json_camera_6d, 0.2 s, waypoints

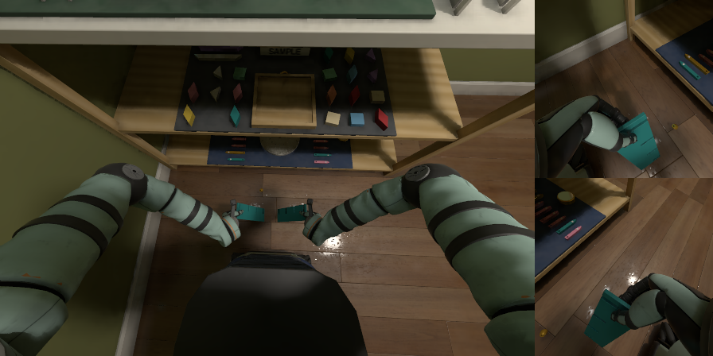R 147 145 734, -50 -8 86, 85 15 51, 1, tips 13 32 105, 19 45 105, 3 46 105. L -114 140 740, 53 -12 84, 83 -13 -55, 1, tips 14 -32 104, 18 -45 105, 5 -46 105. Base. Camera 1016, -2 -28 -96
{"right": {"position": [0.147, 0.145, 0.734], "rotation": [0.172, -0.985, 0.009, 0.847, 0.153, 0.510], "gripper": 0.001, "thumb": [0.013, 0.032, 0.105], "index": [0.019, 0.045, 0.105], "middle": [0.003, 0.046, 0.105]}, "left": {"position": [-0.114, 0.140, 0.740], "rotation": [-0.169, -0.985, -0.028, 0.828, -0.126, -0.546], "gripper": 0.001, "thumb": [0.014, -0.032, 0.104], "index": [0.018, -0.045, 0.105], "middle": [0.005, -0.046, 0.105]}, "base": [0.000, 0.000, 0.000]}

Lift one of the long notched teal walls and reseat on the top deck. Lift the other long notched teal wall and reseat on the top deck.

{"right": {"position": [0.149, 0.152, 0.755], "rotation": [0.173, -0.985, 0.010, 0.844, 0.154, 0.514], "gripper": 0.000, "thumb": [0.015, 0.046, 0.099], "index": [0.018, 0.037, 0.102], "middle": [0.003, 0.040, 0.103]}, "left": {"position": [-0.115, 0.149, 0.759], "rotation": [-0.171, -0.985, -0.033, 0.824, -0.124, -0.553], "gripper": 0.000, "thumb": [0.015, -0.047, 0.099], "index": [0.017, -0.036, 0.101], "middle": [0.004, -0.040, 0.102]}, "base": [0.000, 0.000, 0.000]}
